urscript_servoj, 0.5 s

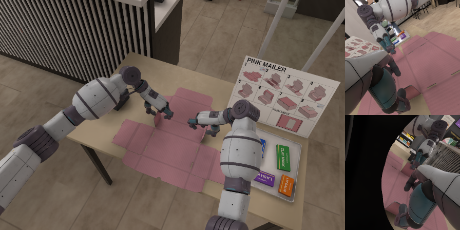R joints 77 20 -27 60 79 -94 -73, 846 -155 71, 0 13 -99, -3 99 13, 25, tips 23 28 129, 25 93 136, 9 54 93. L joints 81 23 -47 65 89 -78 -61, 841 57 71, 1 -13 -99, -4 99 -13, 24, tips 23 -29 129, 24 -93 135, 8 -54 93. Torso joints 478. Base. Camera 290 -219 993, 52 20 -83, 40 -92 3
servoj([1.3381, 0.3569, -0.4688, 1.0439, 1.3720, -1.6427, -1.2693]) # right
rq_move(202) # right
set_thumb([0.023, 0.028, 0.129]) # right
set_index([0.025, 0.093, 0.136]) # right
set_middle([0.009, 0.054, 0.093]) # right
servoj([1.4156, 0.4017, -0.8145, 1.1362, 1.5617, -1.3668, -1.0727]) # left
rq_move(204) # left
set_thumb([0.023, -0.029, 0.129]) # left
set_index([0.024, -0.093, 0.135]) # left
set_middle([0.008, -0.054, 0.093]) # left
set_torso([0.478])
set_base([0.000, 0.000, 0.0000])

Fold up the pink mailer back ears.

servoj([1.2598, 0.2806, -0.3102, 0.9365, 1.5735, -1.6001, -1.4068]) # right
rq_move(190) # right
set_thumb([0.025, 0.023, 0.135]) # right
set_index([0.024, 0.093, 0.136]) # right
servoj([1.2922, 0.3385, -0.6661, 1.0564, 1.7822, -1.2782, -1.2828]) # left
rq_move(190) # left
set_thumb([0.024, -0.022, 0.135]) # left
set_middle([0.008, -0.055, 0.094]) # left
set_torso([0.477])
